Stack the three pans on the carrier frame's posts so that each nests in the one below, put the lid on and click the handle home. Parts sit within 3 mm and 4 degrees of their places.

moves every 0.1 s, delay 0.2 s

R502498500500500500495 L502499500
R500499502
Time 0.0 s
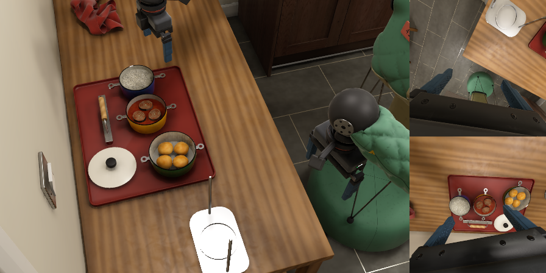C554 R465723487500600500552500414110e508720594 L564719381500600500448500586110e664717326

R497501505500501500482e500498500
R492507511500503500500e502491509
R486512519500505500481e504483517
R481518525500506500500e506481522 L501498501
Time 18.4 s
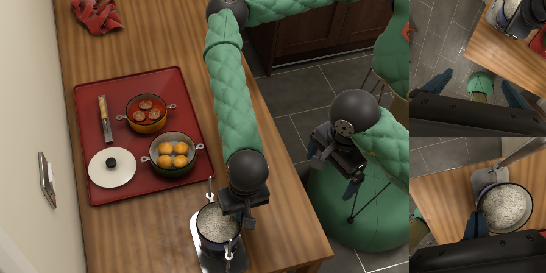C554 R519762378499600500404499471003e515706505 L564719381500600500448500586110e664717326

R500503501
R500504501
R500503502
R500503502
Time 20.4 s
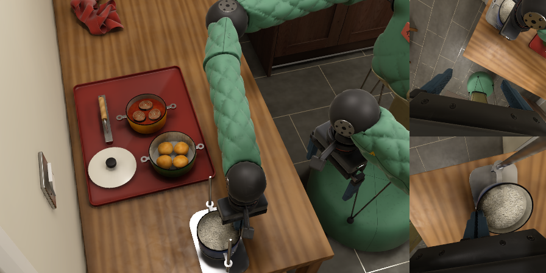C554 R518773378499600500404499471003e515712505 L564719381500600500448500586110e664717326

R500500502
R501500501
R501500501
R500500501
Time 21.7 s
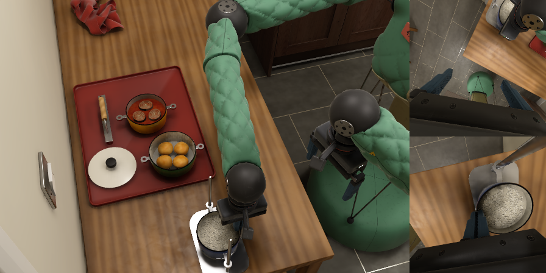C554 R518775378499600500404499471003e515712505 L564719381500600500448500586110e664717326

hold
hold
hold
hold
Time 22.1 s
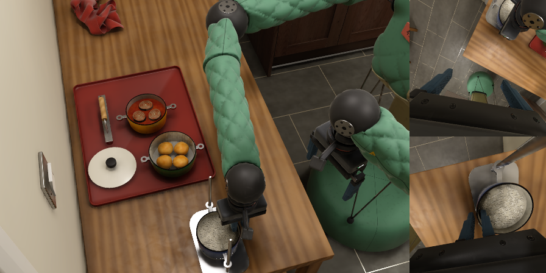C554 R518775378499600500404499471015e515713505 L564719381500600500448500586110e664717326

R501497502
R501495502
R501491501
R500487502
R500481502
R499477503
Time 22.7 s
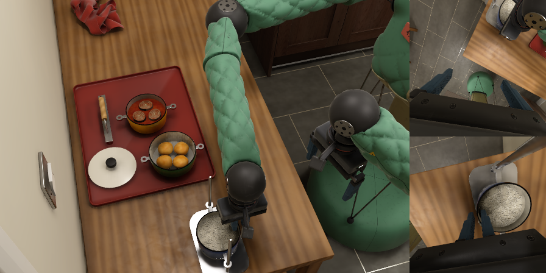C554 R518772378499600500404499471015e515711505 L564719381500600500448500586110e664717326

R500473503
R499471503
R499467503
R499464505
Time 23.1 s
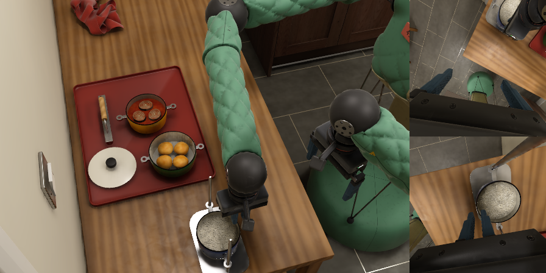C554 R518762378499600499404499471015e514706506 L564719381500600500448500586110e664717326

R499459507
R499455511
R498454517
R497457524
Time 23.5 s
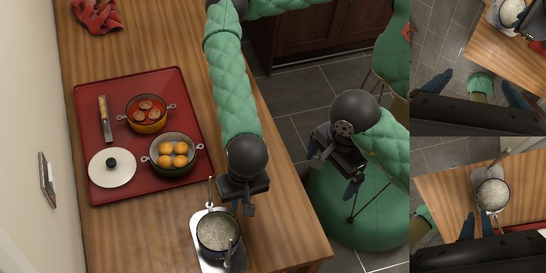C554 R517746381499600499404499471015e514698508 L564719381500600500448500586110e664717326

R492467532500497500500
R487477539501492500500
R481488542501487500500
R477492543500484499500
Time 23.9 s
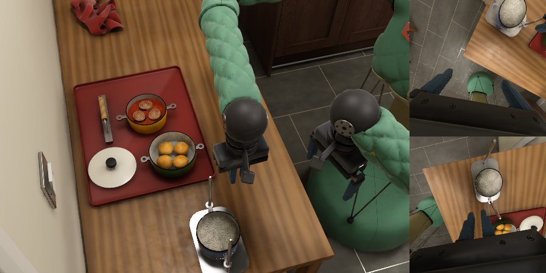C554 R514732393499600500406499466015e511692519 L565719381500600500448500586110e664717326

R476496542500483499500
R474498542500482500500
R474499540501482500500
R473500540501482500500
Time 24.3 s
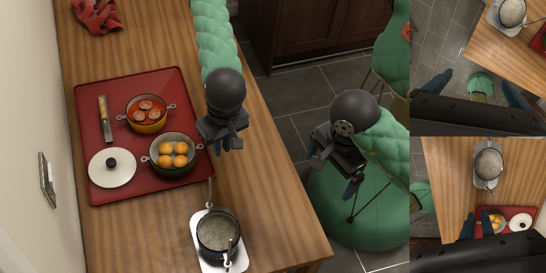C554 R505731408500600499415499447015e507693532 L564719381500600500448500586110e664717326

R473501539500482500500e495507530
R473502541500481500500e496506531
R474501540500482500500
R473502541500482500500
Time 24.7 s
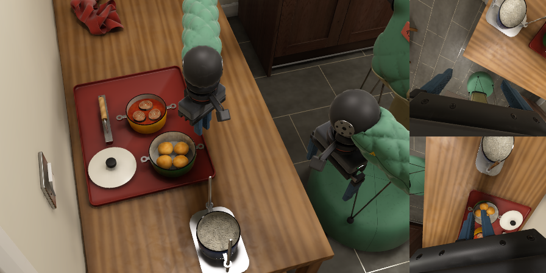C554 R493732426499600500435499424015e504694552 L564719381500600500448500586110e664717326

R472501540500482500500
R471502541501482500500
R471502540501482500500
R472503540501482500500
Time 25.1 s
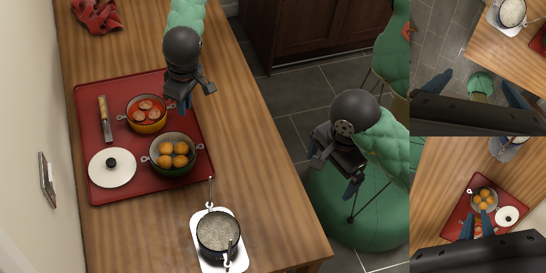C554 R481733443500600500457499409015e504697567 L564719381500600500448500586110e664717326

R473505540500483500500
R474508539500483500500
R474512539500482500500e503508524
R475515538500482500500
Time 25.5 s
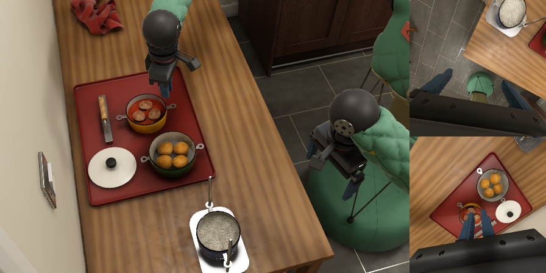C554 R469736460500600500482500402015e505700580 L564719381500600500448500586110e664717326

R475517537500482500500
R476519534501482500500
R478522531501483500500
R480525527500484500500
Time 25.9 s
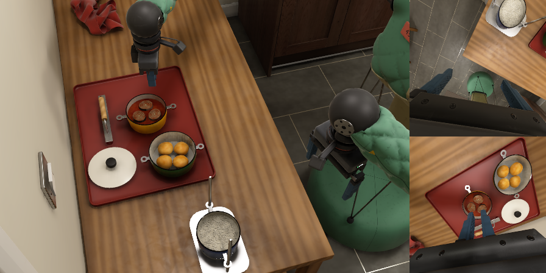C554 R458743475500600500509500400015e507704592 L564719381500600500448500586110e664717326

R483528523500488500500
R488527517500493501500
R492528512
R495527509500499500500
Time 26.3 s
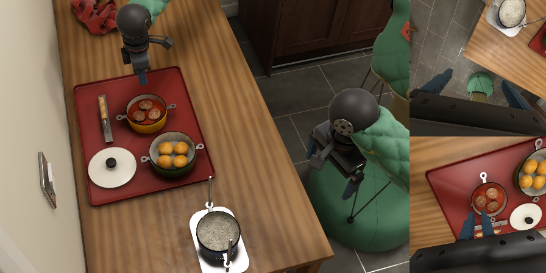C554 R451754484501600500526500403015e508708597 L564719382500600500448500586110e664717326

R498523505
R499520504
R500514502e498506493
R501510501e498503493
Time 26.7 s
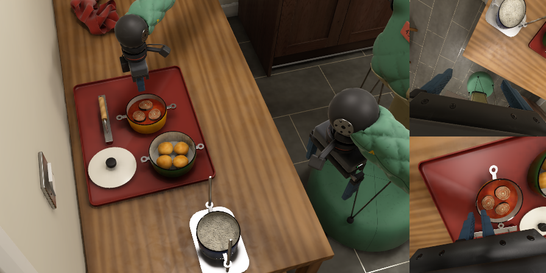C554 R448766488500600500527500404015e509714600 L564719382500600500448500586110e664717326

R501506500
R501504500
hold
hold
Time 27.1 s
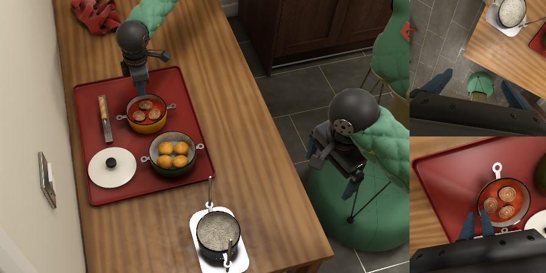C554 R448770488500600500527500404015e509714600 L564719382500600500448500586110e664717326

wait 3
R502498499
hold
R502498499
hold
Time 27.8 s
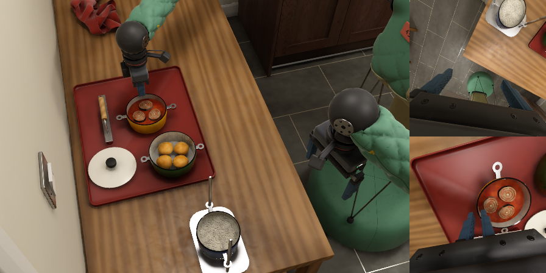C554 R448770488500600500527500404015e509714600 L564719382500600500448500586110e664717326

hold
R501500500
R501502500
R502503501
R502504501
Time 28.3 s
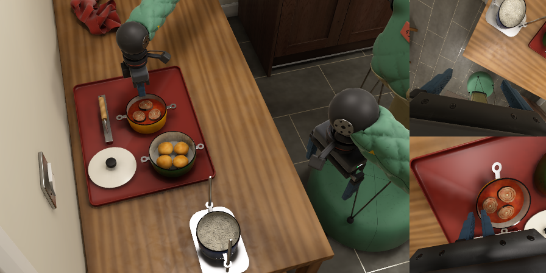C554 R448771488500600500527500404015e509715600 L564719381500600500448500586110e664717326

R502504500
R502504500
R502504500
R501503500
